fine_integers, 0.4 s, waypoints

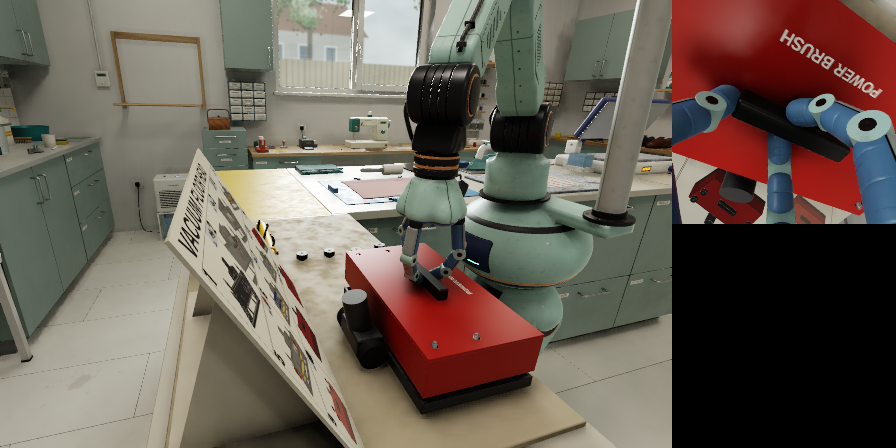R 414 295 111, 0 0 -100, 0 100 0, 28, tips 0 -41 145, 13 3 144, -11 2 144. Base. Camera 689 706 353, -30 -90 -33, -95 31 2
41399,29464,11108,-76,-31389,29,2811,0,-4077,14519,1348,270,14412,-1140,238,14416,0,0,0

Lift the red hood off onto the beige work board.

41408,29796,16887,-80,-31409,-21,3056,0,-306,12913,-2813,-1642,10080,2972,-1692,9966,-6,21,3
